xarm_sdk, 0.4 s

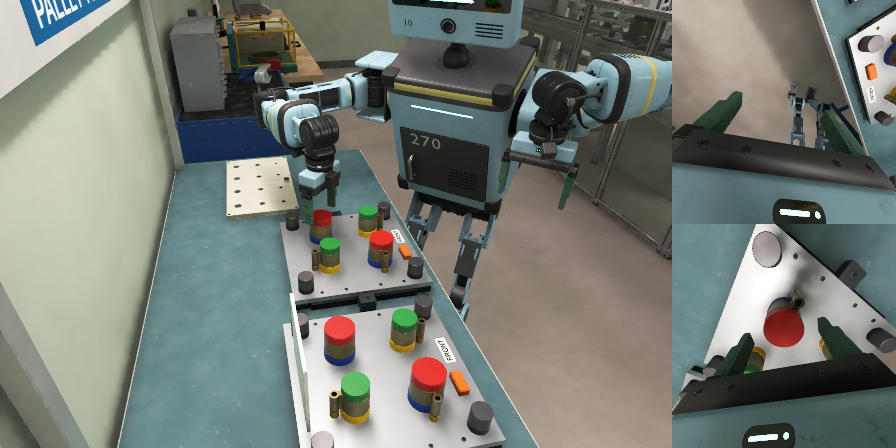R 489 -159 997, 0 0 -100, -100 -1 0, 90. L 373 294 1127, 0 0 -100, 0 -100 0, 110. Base. Camera 1273 402 1589, -70 -46 -55, -55 84 0
right.set_servo_cartesian([489.2, -159.2, 996.6, -179.8, -0.2, -89.1])
right.set_gripper_position(693)
left.set_servo_cartesian([373.1, 293.9, 1127.0, -180.0, 0.0, 0.0])
left.set_gripper_position(850)
base.move(0.0, 0.0, 0.0)

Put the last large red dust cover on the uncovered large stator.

right.set_servo_cartesian([462.3, -131.4, 1068.5, -179.8, -0.2, -89.1])
left.set_servo_cartesian([373.2, 293.8, 1127.1, -180.0, 0.0, 0.0])
